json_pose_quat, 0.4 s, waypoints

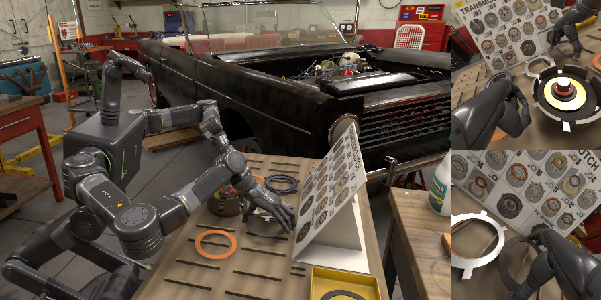R 610 -199 51, 2 0 -100, 99 -14 2, 96, tips 15 -22 117, 21 110 123, 4 117 118, -13 107 121, -28 105 102. L 490 36 55, -5 -30 -95, -98 18 0, 0, tips 17 -40 106, 19 -50 107, 7 -44 68, -10 -41 60, -21 -41 55. Base. Camera 589 -1014 642, -11 91 -40, 99 11 -3
{"right": {"position": [0.610, -0.199, 0.051], "rotation": [0.008, 0.753, 0.657, 0.009], "gripper": 0.096, "thumb": [0.015, -0.022, 0.117], "index": [0.021, 0.110, 0.123], "middle": [0.004, 0.117, 0.118], "ring": [-0.013, 0.107, 0.121], "little": [-0.028, 0.105, 0.102]}, "left": {"position": [0.490, 0.036, 0.055], "rotation": [0.118, 0.633, -0.759, 0.100], "gripper": 0.000, "thumb": [0.017, -0.040, 0.106], "index": [0.019, -0.050, 0.107], "middle": [0.007, -0.044, 0.068], "ring": [-0.010, -0.041, 0.060], "little": [-0.021, -0.041, 0.055]}, "base": [0.000, 0.000, 0.000]}

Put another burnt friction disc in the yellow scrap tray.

{"right": {"position": [0.605, -0.266, 0.054], "rotation": [0.013, 0.779, 0.627, 0.012], "index": [0.021, 0.104, 0.125]}, "left": {"thumb": [0.018, -0.042, 0.105], "index": [0.020, -0.048, 0.106], "middle": [0.007, -0.044, 0.069], "ring": [-0.010, -0.041, 0.061], "little": [-0.021, -0.040, 0.055]}}
